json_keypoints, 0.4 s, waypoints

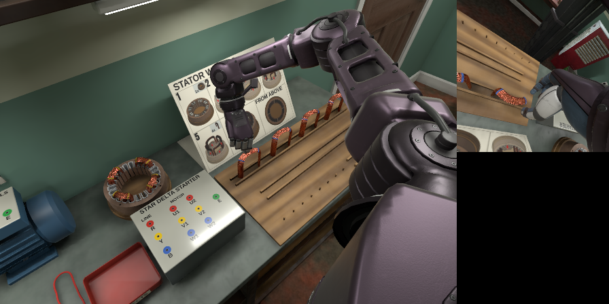R 367 -412 139, 12 -11 -99, -73 66 -17, 20, tips 13 17 104, 13 62 106, 6 37 62, -8 34 56, -18 33 50. Base. Camera 161 58 674, 32 -59 -74, -90 -43 -4
{"arm": {"points": [352.4, -398.1, 257.5, 381.4, -425.1, 142.5, 352.4, -398.7, 135.9], "thumb": [12.5, 17.2, 104.4], "index": [12.7, 62.1, 105.7], "middle": [5.5, 37.0, 61.8], "ring": [-8.5, 33.7, 55.6], "little": [-17.9, 33.1, 49.8]}, "base": [0.0, 0.0, 0.000]}

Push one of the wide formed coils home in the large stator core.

{"arm": {"points": [335.9, -413.0, 248.5, 373.3, -432.7, 134.4, 338.6, -414.6, 126.9], "thumb": [12.6, 17.2, 104.6], "index": [12.7, 62.0, 105.7], "middle": [5.5, 37.1, 62.0], "ring": [-8.5, 34.0, 54.8], "little": [-17.5, 33.1, 48.9]}, "base": [0.0, 0.0, 0.001]}
